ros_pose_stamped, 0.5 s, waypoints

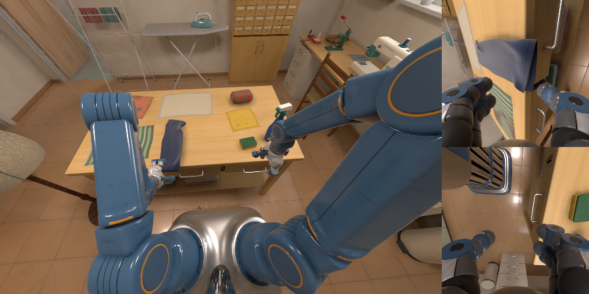R 328 -231 1052, 0 0 -100, 100 0 0, 56, tips 0 -40 116, 15 39 118, -15 39 118. L 385 267 938, 75 0 -66, -66 -1 -75, 62, tips 0 43 116, 15 -41 117, -15 -41 118. Camera 51 -5 1614, 56 -4 -83, -7 -100 0
right_pose: {position: {x: 0.3283, y: -0.2312, z: 1.0516}, orientation: {x: -0.706, y: -0.708, z: -0.001, w: 0.000}}
right_gripper: {position: 0.0564}
right_thumb: {thumb_x: 0.0000, thumb_y: -0.0402, thumb_z: 0.1162}
right_index: {index_x: 0.0153, index_y: 0.0387, index_z: 0.1175}
right_middle: {middle_x: -0.0153, middle_y: 0.0388, middle_z: 0.1176}
left_pose: {position: {x: 0.3855, y: 0.2674, z: 0.9376}, orientation: {x: -0.645, y: 0.642, z: -0.295, w: 0.291}}
left_gripper: {position: 0.0615}
left_thumb: {thumb_x: 0.0000, thumb_y: 0.0430, thumb_z: 0.1159}
left_index: {index_x: 0.0153, index_y: -0.0411, index_z: 0.1175}
left_middle: {middle_x: -0.0153, middle_y: -0.0411, middle_z: 0.1176}

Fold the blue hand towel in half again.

right_pose: {position: {x: 0.3284, y: -0.2309, z: 1.0516}, orientation: {x: -0.706, y: -0.708, z: -0.001, w: 0.000}}
right_gripper: {position: 0.0562}
right_thumb: {thumb_x: 0.0000, thumb_y: -0.0396, thumb_z: 0.1161}
right_index: {index_x: 0.0153, index_y: 0.0388, index_z: 0.1175}
right_middle: {middle_x: -0.0153, middle_y: 0.0389, middle_z: 0.1176}
left_pose: {position: {x: 0.3799, y: 0.2728, z: 0.8560}, orientation: {x: -0.586, y: 0.585, z: -0.397, w: 0.397}}
left_thumb: {thumb_x: 0.0000, thumb_y: 0.0430, thumb_z: 0.1155}
left_index: {index_x: 0.0153, index_y: -0.0413, index_z: 0.1171}
left_middle: {middle_x: -0.0153, middle_y: -0.0413, middle_z: 0.1175}
